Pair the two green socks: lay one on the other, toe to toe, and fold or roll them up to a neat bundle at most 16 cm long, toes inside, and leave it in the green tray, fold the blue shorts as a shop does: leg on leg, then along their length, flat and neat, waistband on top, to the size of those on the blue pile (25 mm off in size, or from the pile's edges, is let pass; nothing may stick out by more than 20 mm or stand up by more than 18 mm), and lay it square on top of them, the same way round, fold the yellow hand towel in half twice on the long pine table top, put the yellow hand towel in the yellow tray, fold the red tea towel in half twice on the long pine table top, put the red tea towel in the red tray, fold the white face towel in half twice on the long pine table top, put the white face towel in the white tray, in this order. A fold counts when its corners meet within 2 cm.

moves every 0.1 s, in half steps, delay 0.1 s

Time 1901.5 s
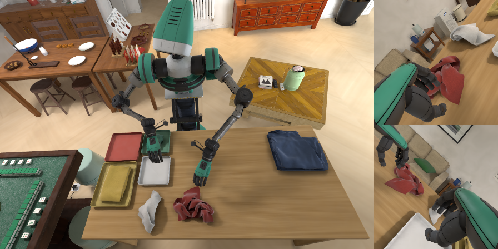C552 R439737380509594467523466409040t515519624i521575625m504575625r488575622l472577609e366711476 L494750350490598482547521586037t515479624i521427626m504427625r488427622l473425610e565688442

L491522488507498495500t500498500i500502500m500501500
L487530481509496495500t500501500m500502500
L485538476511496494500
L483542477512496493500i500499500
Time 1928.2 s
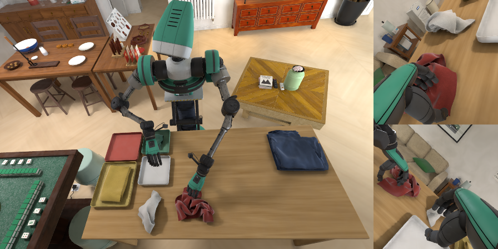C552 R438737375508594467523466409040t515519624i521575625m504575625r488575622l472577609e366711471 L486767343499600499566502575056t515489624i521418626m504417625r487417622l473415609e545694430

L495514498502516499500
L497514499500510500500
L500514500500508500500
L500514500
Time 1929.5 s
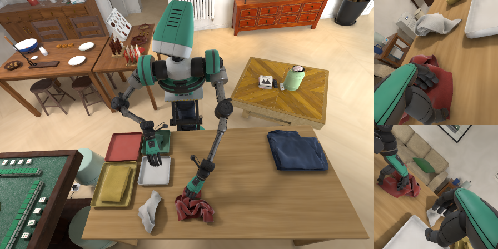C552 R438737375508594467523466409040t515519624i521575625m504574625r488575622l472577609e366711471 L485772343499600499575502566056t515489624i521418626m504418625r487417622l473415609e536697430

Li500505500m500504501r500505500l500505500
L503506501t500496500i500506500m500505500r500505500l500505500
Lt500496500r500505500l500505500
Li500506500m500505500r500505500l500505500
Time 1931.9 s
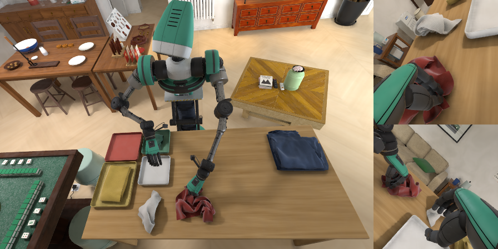C552 R438737375508594467523466409040t515519624i521575625m504574625r488575622l472577609e366711471 L485771342499600499575501566000t514463626i522450625m504448625r487453622l472451609e536697430

Lm500505500
Lt502491498i499501500m500499500
Lt503479493i498507497m501501498
Lt504468487i498513494m501504497
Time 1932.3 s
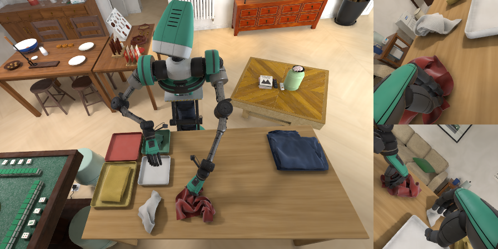C552 R438737375508594467523466409040t515519624i521575625m504575625r488575622l472577609e366711471 L485771342499600499575501566000t514463625i521450625m504451625r487453622l472451609e536697430

Lt505465483i498516492m501507496
Lt505466484
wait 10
L503504501
L503502501
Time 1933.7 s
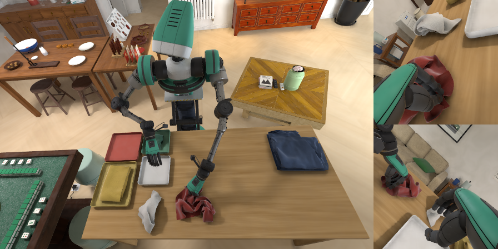C552 R438737375508594467523466409040t515519624i521575625m504574625r488575622l472577609e366711471 L485772343499600499575501566000t514460625i523450625m504449625r487453622l472451609e536697430

L503496501499498503500
L503490503
L506484504497496503500
L506478504495496504500
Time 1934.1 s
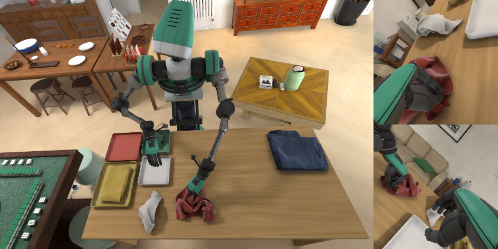C552 R438737375508594467523466409040t515519624i521575625m504575625r488575622l472577609e366711471 L485770343498600498575502566000t514460625i523450625m504449625r487453622l472451609e539697430

L504478505496496506500
L501478504498496505500e529486502
L503482503497498503500e523486500
L503484503497498503500e520492503
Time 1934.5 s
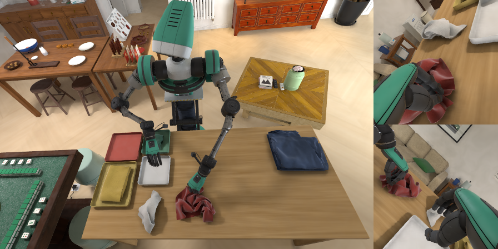C552 R438737375508594467523466409040t515519624i521575625m504575625r488575622l472577609e366711471 L486766344495600495572507569000t514460625i523450625m504449625r487453622l472451609e546696431

L501488504
L503492501
hold
hold
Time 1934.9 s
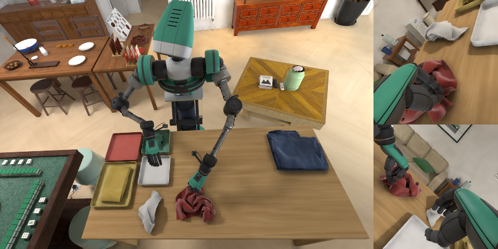C552 R438737375508594467523466409040t515519624i521575625m504574625r488575622l472577609e366711471 L487764344494600494572509569000t514460625i523450625m504449625r487453622l472451609e549694431

hold
L502498506500498500500
L507496512498496501500
L512492521499494503500
L519488529499492503500
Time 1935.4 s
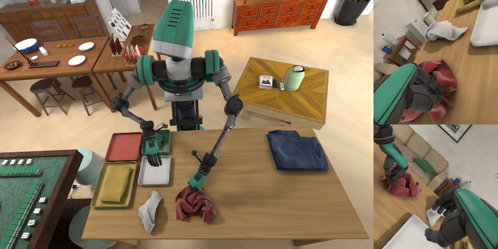C552 R438737375508594467523466409040t515519624i521575625m504575625r488575622l472577609e366711471 L487763345494600494571509570000t514460625i523450625m504449625r487453622l472451609e551694432

L525486540499488503500
L529482549497488503500
L530482553497488503500
L530484551499486503500
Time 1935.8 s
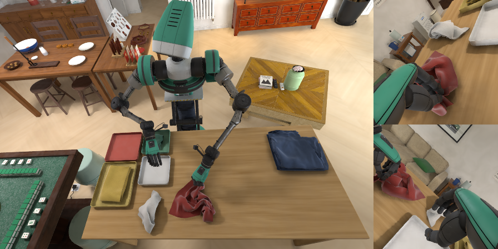C552 R438737375509594467523466409040t515519624i521575625m504574625r488575622l472577609e366711471 L492761353492599491565512575000t514459625i523450625m504449625r487453622l472451609e564691437

L528490552501486502500
L528492552500488500500
L528494552500488500500
L528496552500488500500
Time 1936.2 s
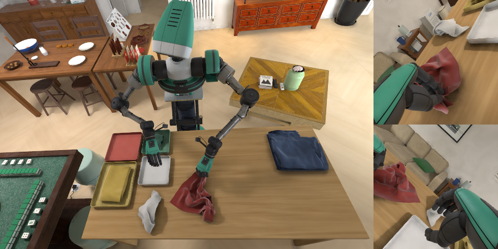C552 R438737375509594467523466409040t515519624i521575625m504574625r488575622l472577609e366711471 L499758364492599489557514581000t514459625i523450625m504449625r487453622l472451609e576690445

L528500552500488500500
L528500552500488500500e536494538
L528500552500490500500
L528502552502490499500i497512494
